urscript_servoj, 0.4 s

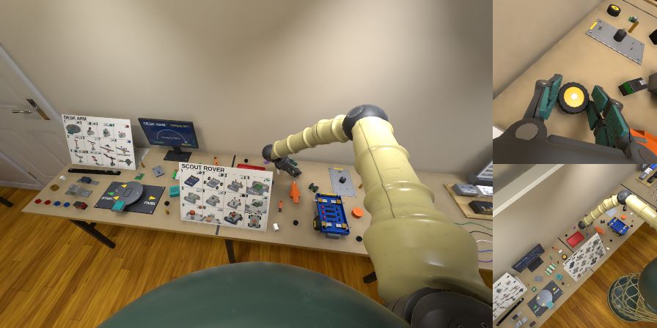R joints 87 28 42 74 71 77 -32, 814 -425 809, 0 -70 -71, -100 0 0, 54. Torso joints 826. Base. Camera 129 -15 1674, 66 -12 -74, -18 -98 0
servoj([1.5239, 0.4911, 0.7249, 1.2855, 1.2456, 1.3399, -0.5565])
rq_move(131)
set_torso([0.826])
set_base([0.000, 0.000, 0.0000])

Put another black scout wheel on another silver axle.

servoj([1.5575, 0.5066, 0.7284, 1.3192, 1.2501, 1.3618, -0.5622])
rq_move(154)
set_base([0.000, 0.000, -0.0002])
